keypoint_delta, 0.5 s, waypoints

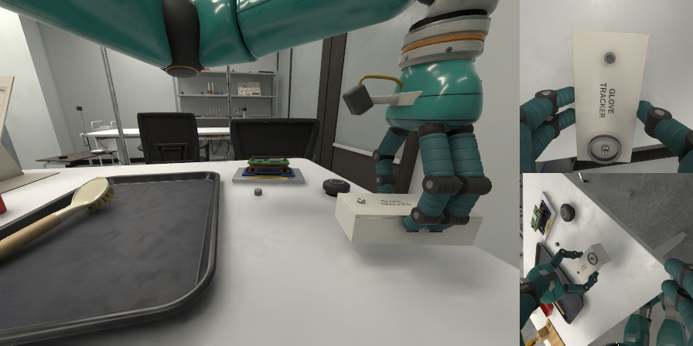R 369 -37 128, -47 77 44, 56 64 -52, 109, tips 0 -64 145, 12 63 146, -12 62 147. L 171 101 207, 1 100 0, 6 0 100, 53, tips 0 36 145, 12 -35 147, -12 -35 146. Base. Head 22 17. Camera 923, 0 29 96, 100 0 0

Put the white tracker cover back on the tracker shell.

R500500500497497502502503497t500500500i500500500m500499500 L418461664500500485501500514t500489498i500510498m500509498 B500500500 E501500
